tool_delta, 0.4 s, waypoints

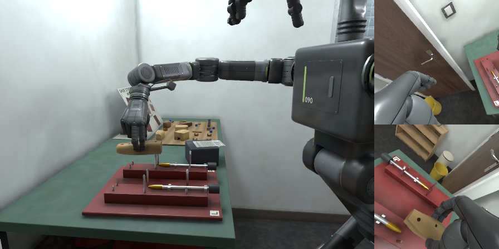R -141 229 743, 0 99 14, -6 14 -99, 37, tips 15 21 124, 24 72 125, 7 74 125, -10 43 56, -22 42 51. L 131 -83 431, 0 100 0, 97 0 25, 96, tips 15 12 123, 21 -106 124, 4 -106 125, -13 -107 122, -28 -104 102. Base. Camera 361, 0 22 98, 100 0 0

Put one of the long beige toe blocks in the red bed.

R498500503500499498485t504538486i498480494m499480493r500500500l500500500 L500500500 B500500500
